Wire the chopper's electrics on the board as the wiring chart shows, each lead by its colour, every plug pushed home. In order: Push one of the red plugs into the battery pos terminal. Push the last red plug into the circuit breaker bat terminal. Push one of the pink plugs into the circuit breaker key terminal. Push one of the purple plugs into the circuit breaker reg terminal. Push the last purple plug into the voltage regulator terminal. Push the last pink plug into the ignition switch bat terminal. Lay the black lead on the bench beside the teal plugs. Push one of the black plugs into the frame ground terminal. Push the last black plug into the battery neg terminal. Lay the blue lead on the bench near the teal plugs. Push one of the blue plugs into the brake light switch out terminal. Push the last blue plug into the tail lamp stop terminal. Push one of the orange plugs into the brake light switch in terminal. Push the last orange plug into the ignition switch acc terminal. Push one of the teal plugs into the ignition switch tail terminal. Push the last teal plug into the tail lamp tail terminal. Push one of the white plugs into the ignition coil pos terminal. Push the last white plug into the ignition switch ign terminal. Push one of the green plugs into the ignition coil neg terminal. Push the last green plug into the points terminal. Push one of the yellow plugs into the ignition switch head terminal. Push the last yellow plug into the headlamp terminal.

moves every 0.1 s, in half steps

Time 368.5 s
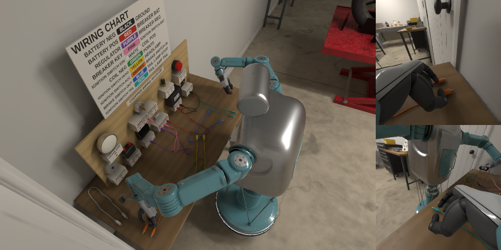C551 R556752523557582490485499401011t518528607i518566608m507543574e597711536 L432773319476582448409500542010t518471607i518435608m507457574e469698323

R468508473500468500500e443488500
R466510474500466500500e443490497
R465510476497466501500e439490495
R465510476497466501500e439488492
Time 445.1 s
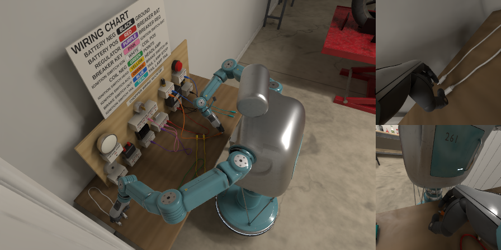C551 R534772462547587516530501405011t518529606i518566607m506544574e549706521 L401772331504600497560500580010t518471606i518435608m506456574e473697316

R466508453496506502500
R475504468
R486502484
R496502495
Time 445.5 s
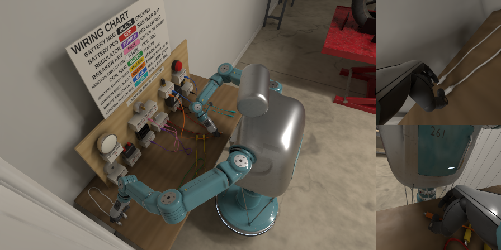C551 R529773454547587514528500404011t518529606i518566607m506544574e543708516 L401772331504600497560500580010t518471606i518435608m506456574e473697316

hold
hold
R502502504
R506504506500498500500
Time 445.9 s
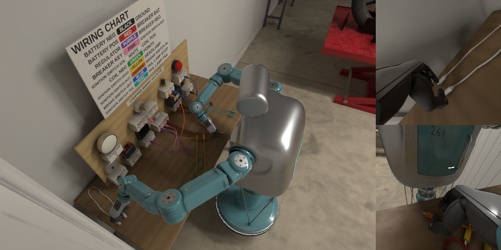C551 R529774454547587514528500404011t518529606i518566607m506544574e543708516 L401772331504600497560500580010t518471606i518435608m506456574e473697316

R510508506500496500500
R513514506500494500500
R513520506500492500500
R511524505500492500500
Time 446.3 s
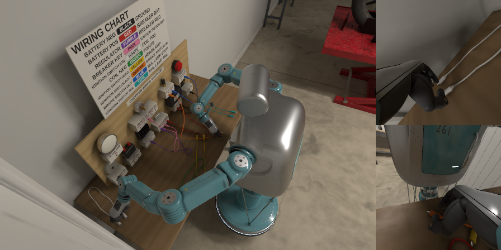C551 R531777456546587515532500405011t518529606i518566607m506544574e544709517 L401772331504600497560500580010t518471606i518435608m506456574e473697316

R508524503
R504522500
R502518501
R499514502
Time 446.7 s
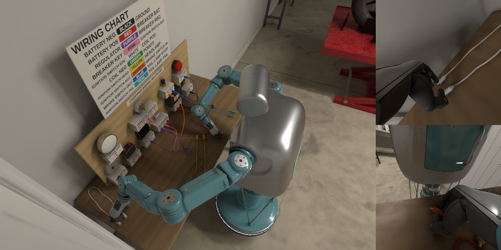C551 R532781456546587516533500406011t518529606i518566607m506544574e544712516 L401772331504600497560500580010t518471606i518435608m506456574e473697316

R499508502
R502506501m500500501
hold
Rt498500501m499500502
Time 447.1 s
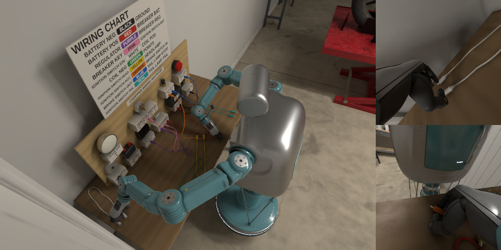C551 R532782456546587516533500406011t519529606i518566607m507544573e544712516 L401772331504600497560500580010t518471606i518435608m506456574e473697316

Rt499502500i500498500
Rt499505500i500496500m500500501
Ri500496501
Ri500496500
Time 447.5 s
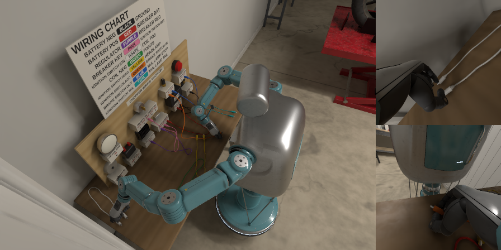C551 R532782456546587516533500406006t518532606i518563607m506543573e544712516 L401772331504600497560500580010t518471606i518435608m506456574e473697316

Ri500496500
Ri500495500
Rt499502501
Rt500503500i500501500
